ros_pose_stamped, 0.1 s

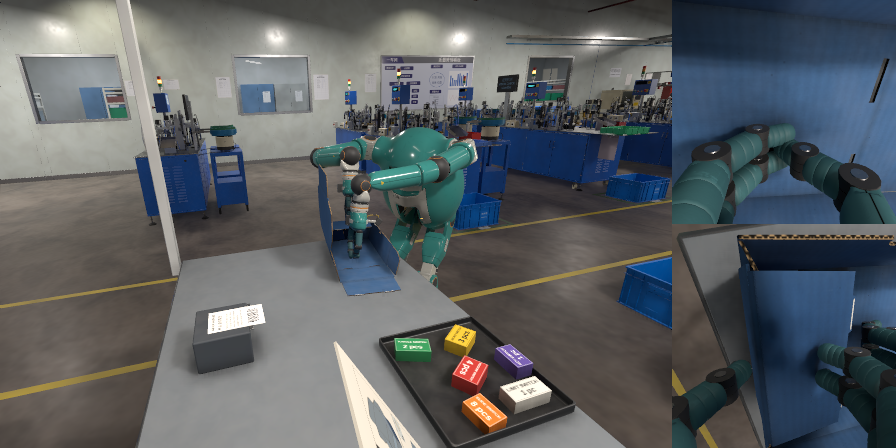R 597 2 888, 22 12 -97, 67 70 24, 51, tips 0 -35 145, 12 34 146, -12 33 147. L 713 101 817, 19 -1 -98, 67 73 13, 0, tips 0 1 142, 12 0 143, -12 -1 145. Base. Camera 1604 712 1304, -75 -58 -33, -60 80 -3
right_pose: {position: {x: 0.5967, y: 0.0024, z: 0.8883}, orientation: {x: 0.373, y: 0.919, z: 0.098, w: 0.080}}
right_gripper: {position: 0.0513}
right_thumb: {thumb_x: 0.0000, thumb_y: -0.0347, thumb_z: 0.1455}
right_index: {index_x: 0.0115, index_y: 0.0344, index_z: 0.1462}
right_middle: {middle_x: -0.0115, middle_y: 0.0330, middle_z: 0.1473}
left_pose: {position: {x: 0.7130, y: 0.1014, z: 0.8169}, orientation: {x: 0.365, y: 0.926, z: 0.032, w: 0.090}}
left_gripper: {position: 0.0000}
left_thumb: {thumb_x: 0.0000, thumb_y: 0.0009, thumb_z: 0.1423}
left_index: {index_x: 0.0115, index_y: 0.0002, index_z: 0.1427}
left_middle: {middle_x: -0.0115, middle_y: -0.0009, middle_z: 0.1449}
base: {forward: 0.0000, left: 0.0000, turn_left: 0.000}

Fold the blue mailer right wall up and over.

right_pose: {position: {x: 0.5983, y: 0.0009, z: 0.8706}, orientation: {x: 0.373, y: 0.923, z: 0.067, w: 0.072}}
right_gripper: {position: 0.0489}
right_thumb: {thumb_x: 0.0000, thumb_y: -0.0353, thumb_z: 0.1453}
right_index: {index_x: 0.0115, index_y: 0.0298, index_z: 0.1498}
right_middle: {middle_x: -0.0115, middle_y: 0.0328, middle_z: 0.1468}
left_pose: {position: {x: 0.7138, y: 0.1025, z: 0.8019}, orientation: {x: 0.366, y: 0.926, z: 0.029, w: 0.085}}
left_thumb: {thumb_x: 0.0000, thumb_y: -0.0177, thumb_z: 0.1306}
left_index: {index_x: 0.0115, index_y: 0.0134, index_z: 0.1367}
left_middle: {middle_x: -0.0115, middle_y: 0.0149, middle_z: 0.1362}
